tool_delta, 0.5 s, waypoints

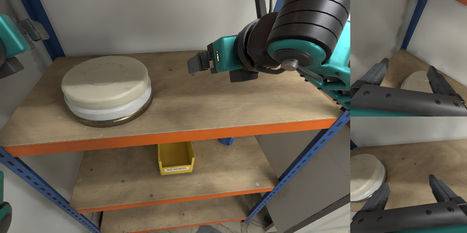R 85 191 359, -25 59 77, 95 0 31, 94. L -303 136 336, -36 31 88, 88 -20 43, 94. Camera 332, 0 70 71, 100 0 0

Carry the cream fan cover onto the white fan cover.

done
